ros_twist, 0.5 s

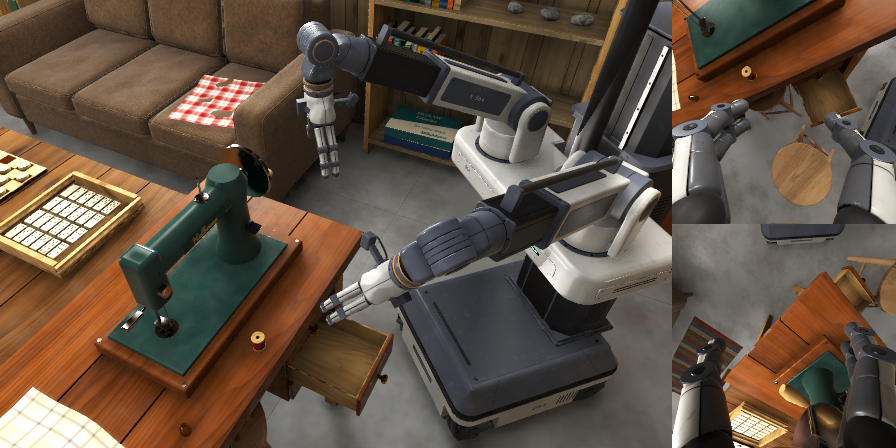R 568 -128 943, 0 0 -100, 0 100 0, 126, tips 0 -75 146, 12 74 147, -12 74 147. L 629 255 899, 43 -38 -82, -89 -36 -29, 84, tips 0 54 146, 12 -46 147, -12 -46 147. Camera 817 767 1614, -22 -69 -69, -95 31 -1

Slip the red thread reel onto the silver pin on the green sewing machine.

right_twist: {linear: {x: 0.000, y: 0.000, z: 0.000}, angular: {x: 0.00, y: 0.00, z: 0.00}}
right_gripper: {position: 0.126}
right_thumb: {thumb_x: 0.000, thumb_y: 0.000, thumb_z: 0.000}
right_index: {index_x: 0.000, index_y: 0.000, index_z: 0.000}
right_middle: {middle_x: 0.000, middle_y: 0.000, middle_z: 0.000}
left_twist: {linear: {x: 0.137, y: -0.052, z: -0.071}, angular: {x: -0.32, y: -0.16, z: 0.58}}
left_gripper: {position: 0.056}
left_thumb: {thumb_x: 0.000, thumb_y: -0.026, thumb_z: 0.000}
left_index: {index_x: 0.000, index_y: 0.018, index_z: 0.000}
left_middle: {middle_x: 0.000, middle_y: 0.018, middle_z: 0.000}
